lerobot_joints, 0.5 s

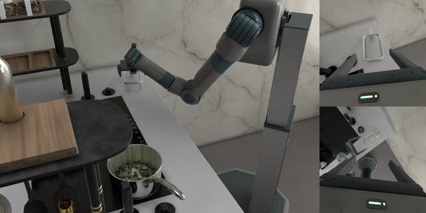R joints 111 12 -81 63 -77 111 -125, 675 -59 552, 0 0 -100, 0 -100 0, 128. L joints 27 -9 5 96 28 -96 -51, 696 54 127, 38 -59 -71, -84 -54 -1, 128. Torso joints 915. Camera -174 1532 999, 36 -76 -54, -91 -42 -2
{"right_j1.pos": 111.1, "right_j2.pos": 11.9, "right_j3.pos": -80.6, "right_j4.pos": 63.1, "right_j5.pos": -77.0, "right_j6.pos": 111.2, "right_j7.pos": -124.7, "right_grip.pos": 100, "left_j1.pos": 26.9, "left_j2.pos": -8.9, "left_j3.pos": 5.4, "left_j4.pos": 95.8, "left_j5.pos": 27.7, "left_j6.pos": -96.3, "left_j7.pos": -51.4, "left_grip.pos": 100, "t1.pos": 914.5}

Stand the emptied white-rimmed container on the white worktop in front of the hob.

{"right_j1.pos": 111.1, "right_j2.pos": 11.9, "right_j3.pos": -80.6, "right_j4.pos": 63.1, "right_j5.pos": -77.0, "right_j6.pos": 111.2, "right_j7.pos": -124.7, "right_grip.pos": 100, "left_j1.pos": 27.6, "left_j2.pos": -8.0, "left_j3.pos": 6.1, "left_j4.pos": 99.1, "left_j5.pos": 29.1, "left_j6.pos": -100.4, "left_j7.pos": -49.8, "left_grip.pos": 100, "t1.pos": 914.5}
